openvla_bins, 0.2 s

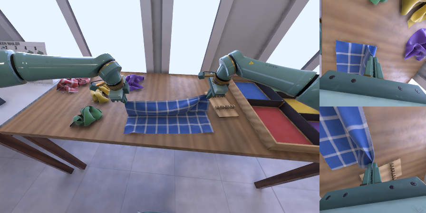R 264 -57 582, -1 48 88, -2 -88 48, 2. L -178 -31 547, 0 48 88, -1 -88 48, 2. Base. Head 5 45. Camera 493, 0 -71 -71

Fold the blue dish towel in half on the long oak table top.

127 123 130 126 128 128 0 128 122 130 124 128 128 0 128 128 128 128 128
